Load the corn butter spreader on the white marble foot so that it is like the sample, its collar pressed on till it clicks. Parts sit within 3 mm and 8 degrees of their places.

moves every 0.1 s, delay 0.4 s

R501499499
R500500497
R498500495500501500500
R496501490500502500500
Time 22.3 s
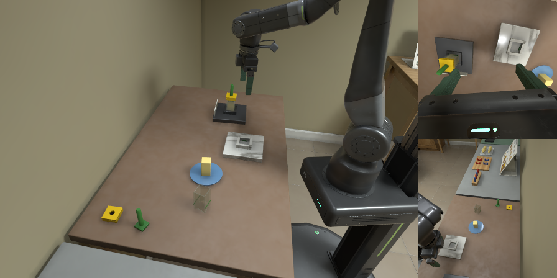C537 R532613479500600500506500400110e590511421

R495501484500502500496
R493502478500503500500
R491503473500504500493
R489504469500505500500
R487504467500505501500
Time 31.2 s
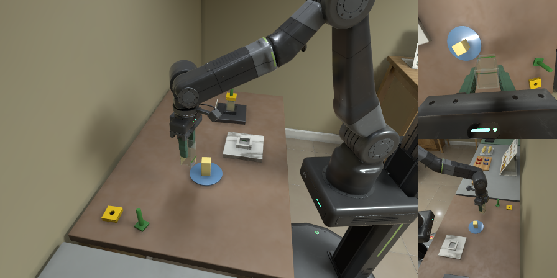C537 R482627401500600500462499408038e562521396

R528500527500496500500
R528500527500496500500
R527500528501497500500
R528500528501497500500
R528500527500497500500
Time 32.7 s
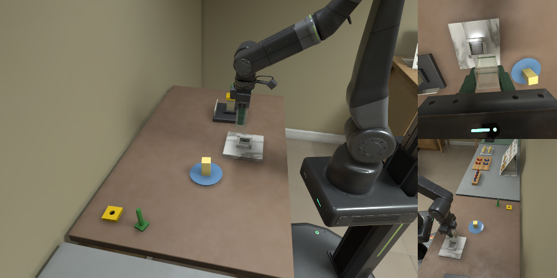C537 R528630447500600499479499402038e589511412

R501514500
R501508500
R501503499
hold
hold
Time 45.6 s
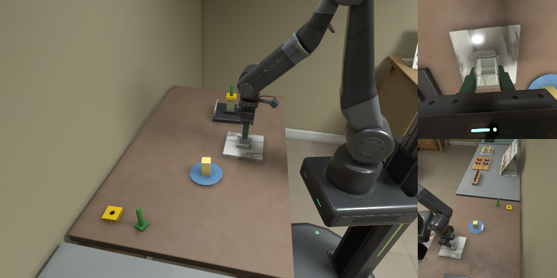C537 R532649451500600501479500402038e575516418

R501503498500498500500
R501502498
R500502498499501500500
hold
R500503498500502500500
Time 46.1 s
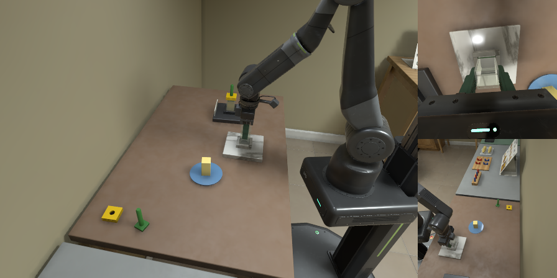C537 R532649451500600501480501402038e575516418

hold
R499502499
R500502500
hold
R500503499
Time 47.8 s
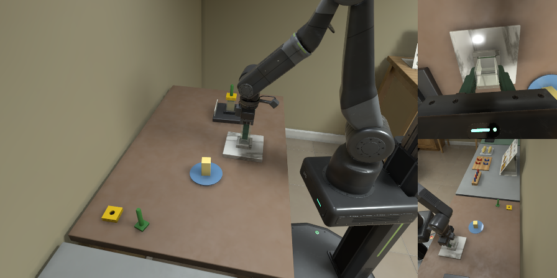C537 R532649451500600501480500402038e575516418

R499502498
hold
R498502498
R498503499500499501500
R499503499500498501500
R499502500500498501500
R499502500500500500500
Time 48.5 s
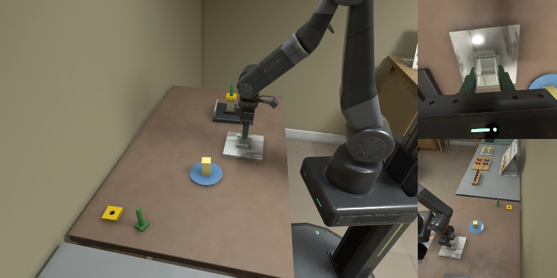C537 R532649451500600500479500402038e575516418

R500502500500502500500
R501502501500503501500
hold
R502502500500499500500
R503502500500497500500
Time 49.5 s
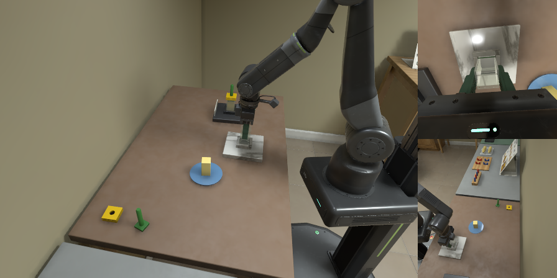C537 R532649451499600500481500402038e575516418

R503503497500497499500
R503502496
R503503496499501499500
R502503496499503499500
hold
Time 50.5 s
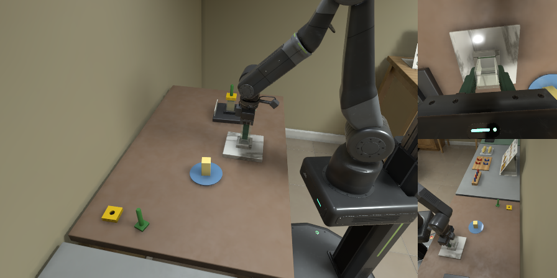C537 R532649451500600501479501402038e575516418

R499502498499498500500
R500502498
R501502498499501501500
R500503497499504501500
R500503498499503500500
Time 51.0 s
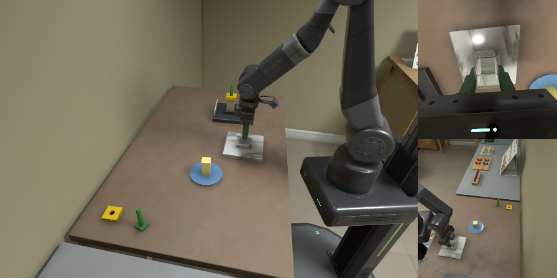C537 R532649451500600501480501402038e575516418

R500502498499499500500
hold
hold
R501503498499498500500
hold
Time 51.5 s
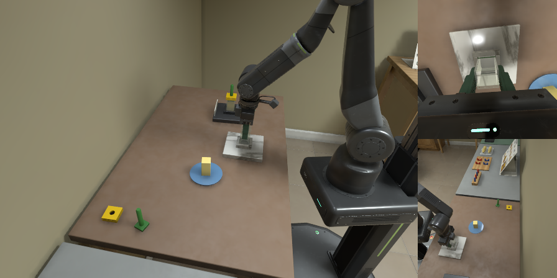C537 R532649451500600501479501402038e575516418

R501502498500501500500
R501502498500502500500
R501502497
R501503498499502500500
R501503498499501500500
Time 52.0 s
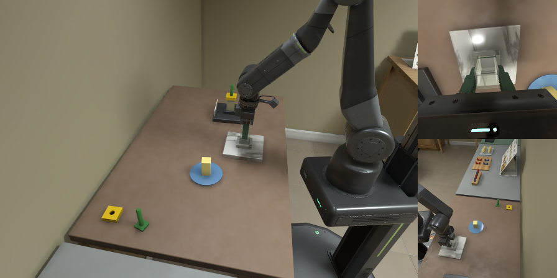C537 R532649451500600500480500402038e575516418

R500502498499498500500
hold
R501502498500498500500
R500503498
R500503499500500500500
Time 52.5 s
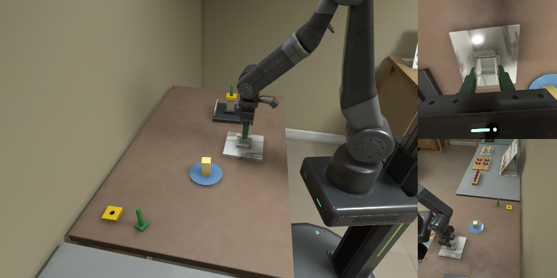C537 R532649451500600500479500402038e575516418

R501502499499501500500
R501502499500502500500
R501502499500503500500
R502503499
R502503499500499500500
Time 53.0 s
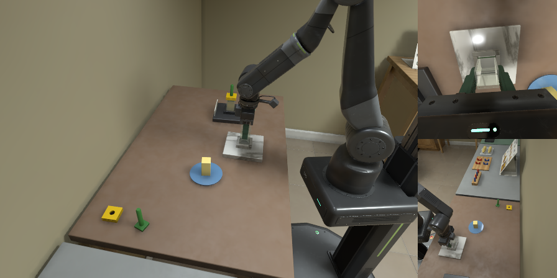C537 R532649451500600500481500402038e575516418

R502502499500497500500
R502502499500497500500
R502502498500500500500
R502503498500502500500
R502503498500503499500
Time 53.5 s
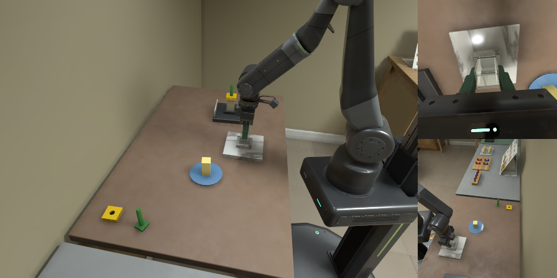C537 R532649451500600500479500402038e575516418

hold
R501502497499500500500
hold
R500503498
R500503498500500500500
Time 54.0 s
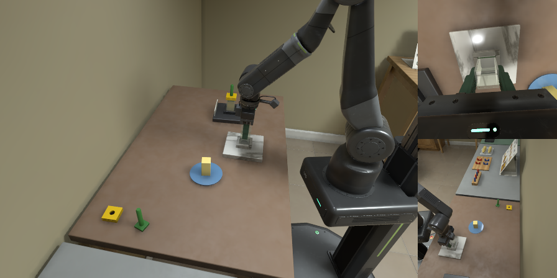C537 R532649451500600501479500402038e575516418

R500502498500498500500
R499502499
R500502499499500500500
R500503500500503500500
R500502500500503500500
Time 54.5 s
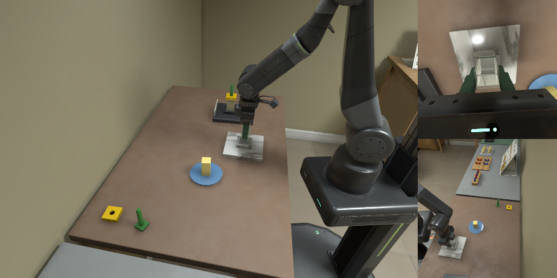C537 R532649451500600501480501402038e575516418

R501502500500501500500
R501502500500499500500
R502503501
R502502500500498500500
hold
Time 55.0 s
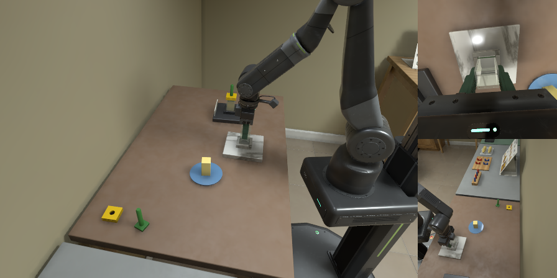C537 R532649451500600500479500402038e575516418

hold
R501499500500500500500
hold
hold
hold
R501500499500500500523
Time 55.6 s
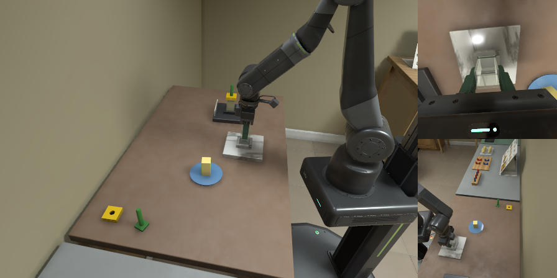C537 R532649451500600500480500402038e575516418

hold
hold
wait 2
R500500500
hold
hold
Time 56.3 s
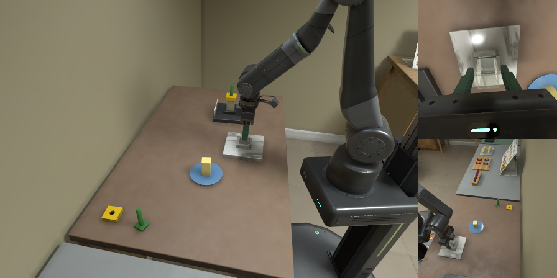C537 R532649451500600500480500402061e575516418

R501496500
R501492500500501500500
R501483500
R500475499
R498469496
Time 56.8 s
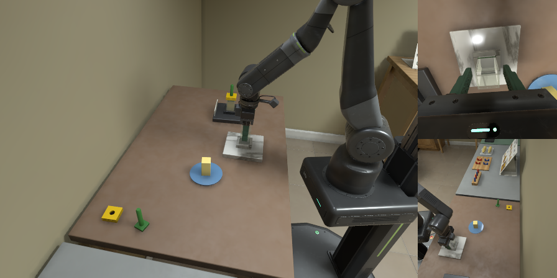C537 R532649452500600500480500402061e576516418

R495468492
R487476485500499500500
R479486478500497500500
R474496474500496500500
R474502474500496500500
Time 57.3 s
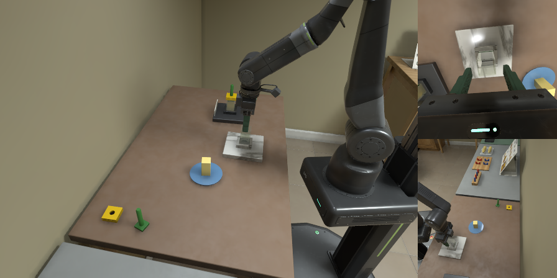C537 R531635450500600500479500402061e586512414

R474503474500496500500
R475503473500496500500
R475504473500496500500
R474504474499496500500
R474503474499496501500
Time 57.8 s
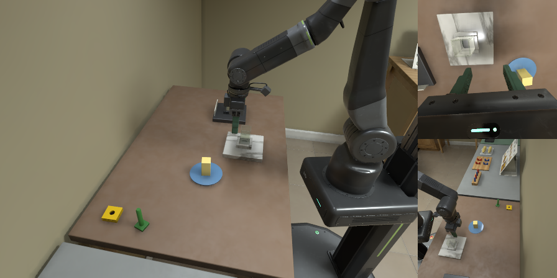C537 R517633437500600500486500401061e581513409

R475503474500497501500
R476506474500497500500
R478511476500497500500
R484517483
R492521490
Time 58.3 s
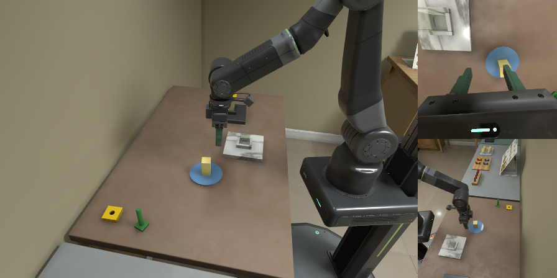C537 R504635424500600500493500400061e573516406

R497517496
R500511499
R501505500
hold
hold
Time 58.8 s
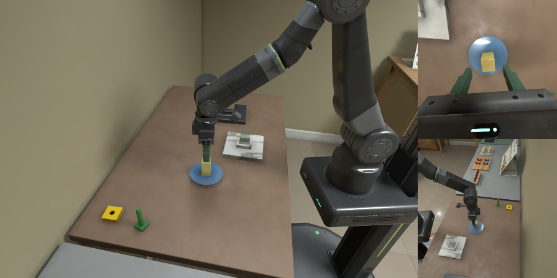C537 R495643414501600501496501400061e562521401

hold
hold
hold
R501499501
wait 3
R501504500500500500497
R501508500
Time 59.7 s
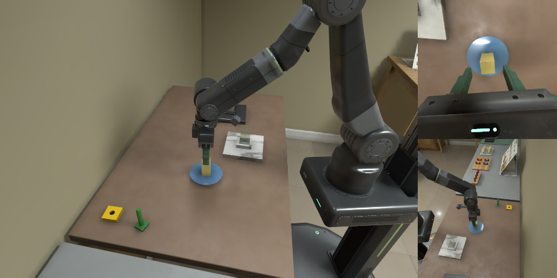C537 R495645414500600500496500400061e560522401

R501510499
R501510499
R501510500500500500497
R501509500
R501504500500500501497
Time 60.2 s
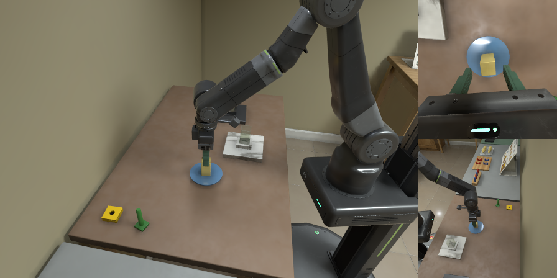C537 R495648414500600500496500400061e559523401

hold
R501499500500500500497
hold
R500500500500500500497
hold
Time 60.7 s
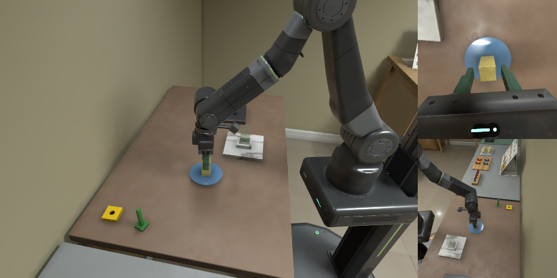C537 R495652414500600500496500400053e556525401

R501499500500500500497
hold
R501499500500500500497
hold
R501500500500500501497
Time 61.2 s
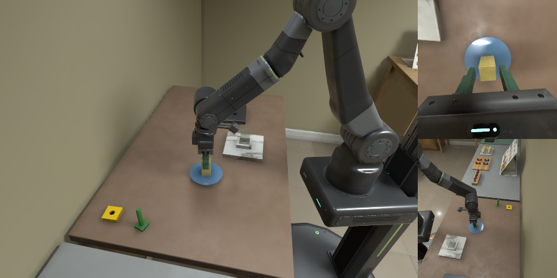C537 R495652414500600500496500400044e555525401

hold
R501499500500500500497
hold
R501499500500500500497
hold
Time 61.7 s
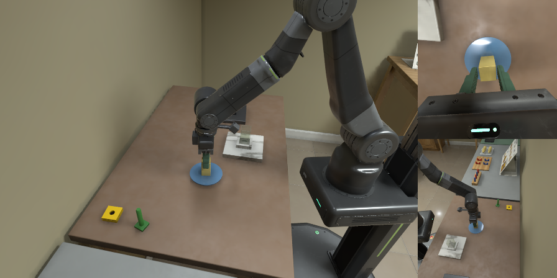C537 R495652414500600500496500400038e556525401

R501500500500500500497
hold
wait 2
R501500500500500500497
hold
hold
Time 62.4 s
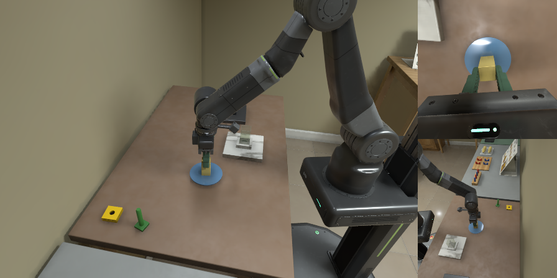C537 R495652414500600500496500400031e555525401

R501496500
R501492500
R500486500
R500480500
R501474500
R501470500
R501468500
R502467500500501500500
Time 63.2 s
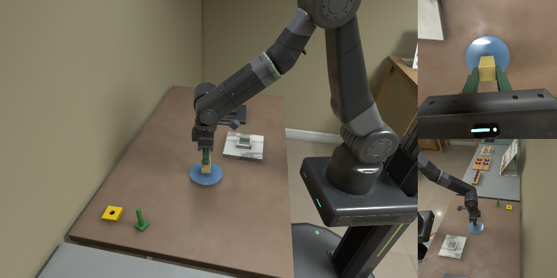C537 R494647414500600500496500400031e559523401

R504467503500502500500
R507469506500503500500
R513475512500503500500
R519481518500503500500
R523488521500503500500
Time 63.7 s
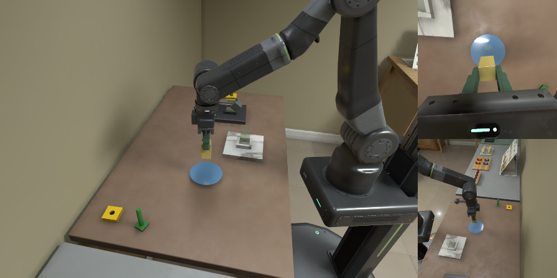C537 R495629415500600500494500400031e570517402

R524495523500503500500
R525499523500503500500
R524499523500503500500
R524499523
R524500524500502500500
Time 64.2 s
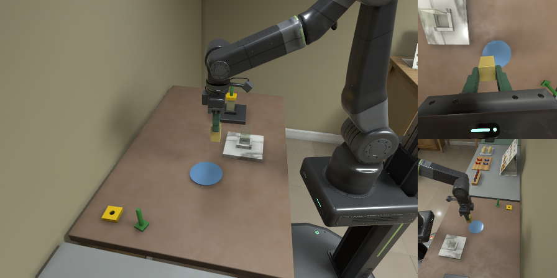C537 R505621425500600500489500401031e581512405

R524500523500503500500
R524499523501503499500
R524500523501503499500
R523501522500503500500
R522504521
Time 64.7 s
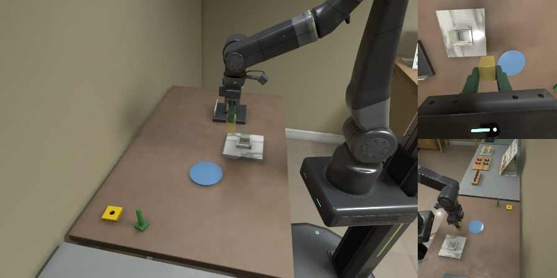C537 R518621438499600499484499401031e589510408

R519508519
R513513513
R507516506
R504513502
R501508500
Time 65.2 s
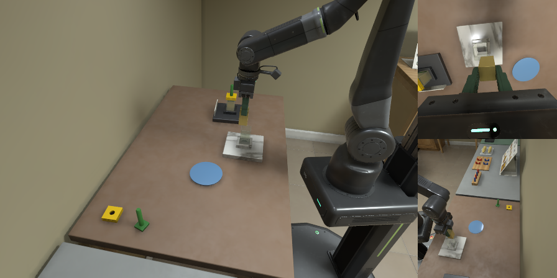C537 R530623450500600499480499402031e594509411

hold
R501501499
hold
hold
hold
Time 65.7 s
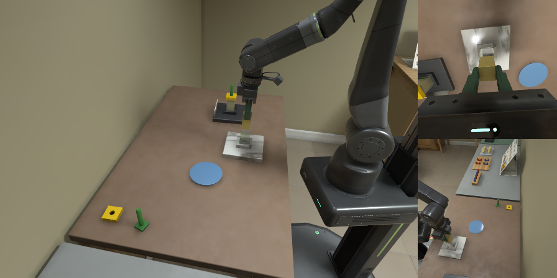C537 R532629452500600500480500402031e591510413

hold
R500499499
hold
R500500499
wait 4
R502500500
R502501500
R501502500
hold
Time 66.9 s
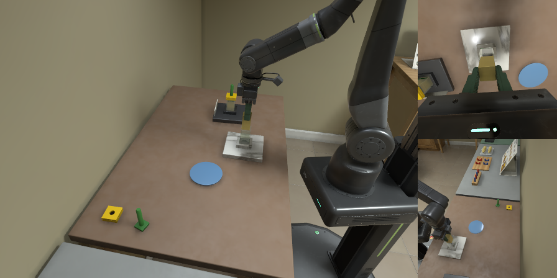C537 R532629451500600500480500402031e591510413

hold
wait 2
R501501499
R501502500
R501502500
R501503500
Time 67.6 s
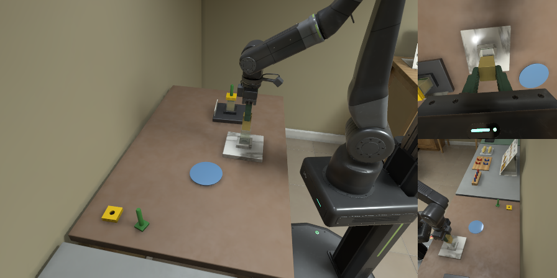C537 R532630452500600500480500402031e590510413

R500505499
R500505499
R500505500
R501505500
R501505499
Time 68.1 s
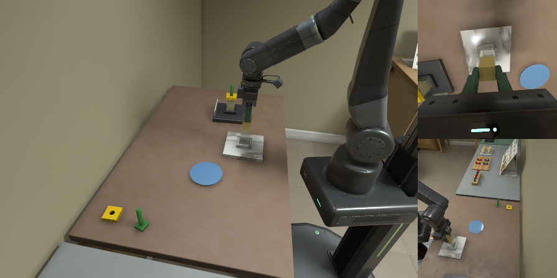C537 R532632452500600500480500402031e589511413

R501505499
R501505499
R501505500
R501505500
R500505499
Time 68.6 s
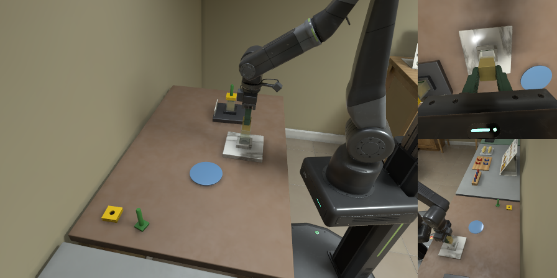C537 R532635452500600500480500402031e587511414

R500504499
R500504500
R501505500
R501505499
R500504499
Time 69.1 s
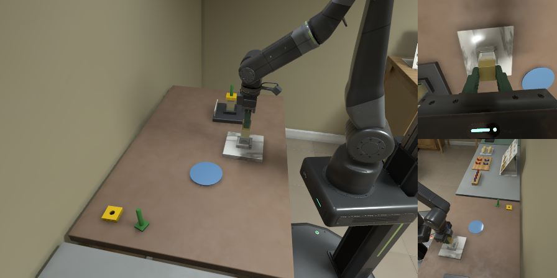C537 R532638451500600500480500402031e584512415

R500504500
R501503500
R501502500
hold
hold
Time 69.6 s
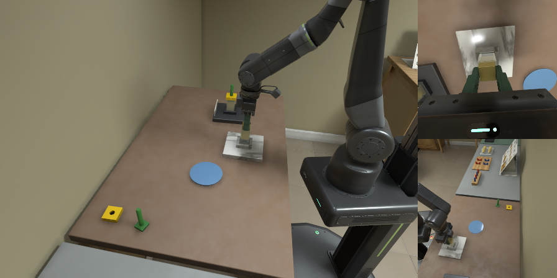C537 R532641452500600500480500402031e582513416

hold
hold
hold
hold
hold
R501499499500500500496
R501499499500500500514
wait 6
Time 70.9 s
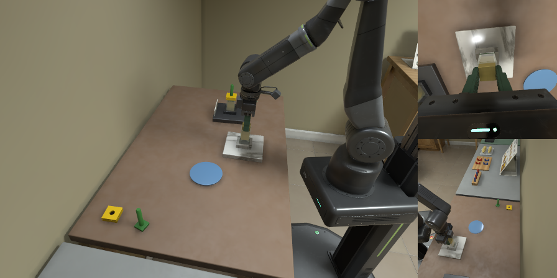C537 R532641452500600500480500402031e582513416

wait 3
R500496499
R500493499
R500488499
R498483497
R493483490
R486486484
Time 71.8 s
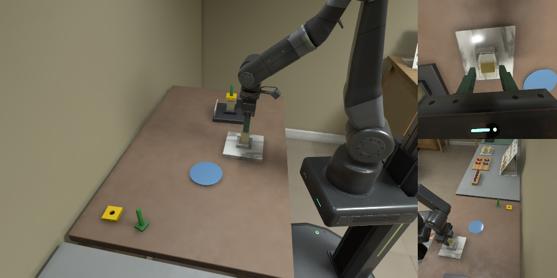C537 R532641452500600500480500402045e582513416

R481492478500501500500
R477497474500502500500
R475500472500503500500
R474500472500504500500
R474500472500504500500
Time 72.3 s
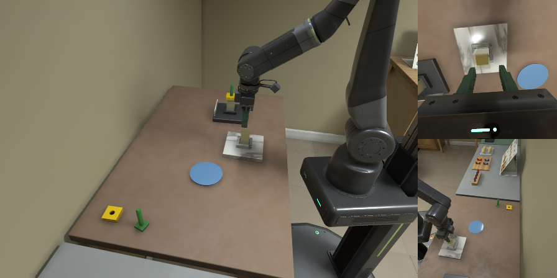C537 R528632446500600500480500402045e586511412

R474500471500503501500
R474501471499503501500
R474501471499503500500
R473500470500503500500
R474500470500503500500
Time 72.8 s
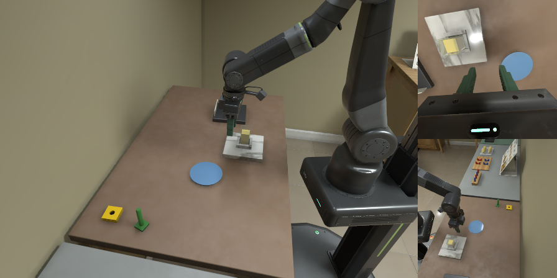C537 R513632431500600501474501404045e578513407

R474500471499504501500
R474499471499504501500
R475499471500503500500
R474500471500503500500
R474500471500503501500
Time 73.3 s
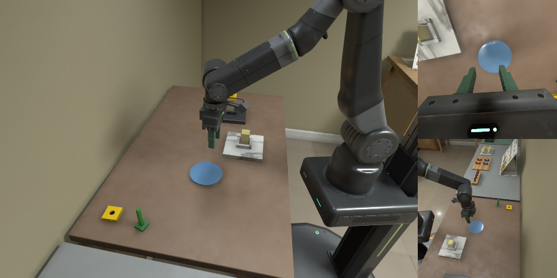C537 R498633415501600500468501405045e569518401

R474500471499503501500
R475500471499503500500
R474500472500503500500
R474501472500504501500
R474501472500504501500
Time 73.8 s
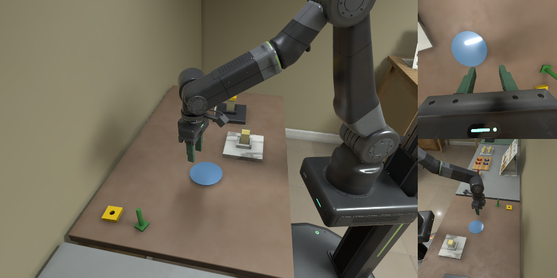C537 R483633399500600501462501408045e559523394

R474501472500503500500
R474501471499503500500
R475500472499503501500
R475500472500503501500
R475502473500503500500
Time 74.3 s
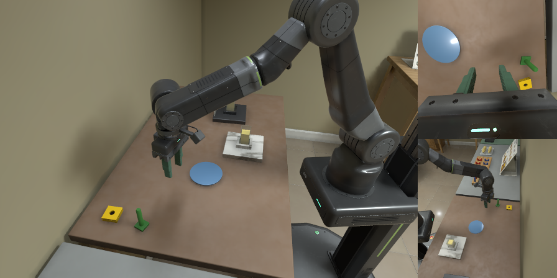C537 R468634383500600501455501411045e548532386

R477505475500502500500
R481510480
R487515486499501501500
R493518492
R498517497
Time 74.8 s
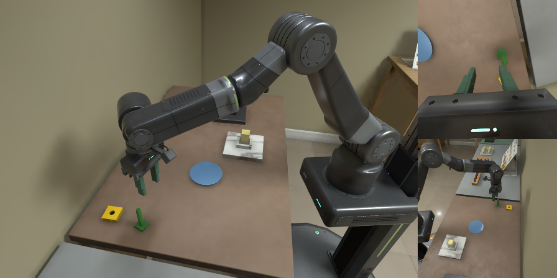C537 R453635367501600501450501413045e538544377

R501512500
R501507501
hold
hold
hold
